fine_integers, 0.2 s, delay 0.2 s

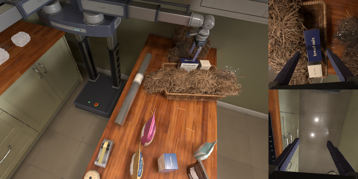R 793 -169 255, 0 0 -100, 0 100 0, 80. L 18 885 254, 0 0 -100, -96 -28 0, 76. Camera 876 723 917, -55 -16 -82, -32 95 3
79288,-16879,25520,-1,-31407,17,8000,1823,88514,25410,25121,-18794,8,7611

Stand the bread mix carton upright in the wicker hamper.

done
